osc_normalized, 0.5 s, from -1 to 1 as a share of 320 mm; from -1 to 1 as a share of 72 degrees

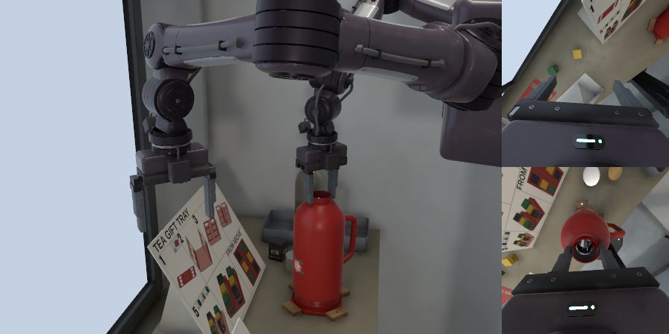R 413 -41 288, 0 -1 -100, -54 -84 0, 51. L 497 384 384, 0 -1 -100, -56 -83 1, 110. Base. Camera -41 1032 761, 49 -81 -33, -86 -51 -1

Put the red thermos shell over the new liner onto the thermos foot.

[0.007, -0.008, -0.012, 0.001, -0.003, -0.129, 0.25, 0.000, 0.000, 0.000, 0.000, 0.000, 0.000, -1.00, 0.000, 0.000, 0.000]
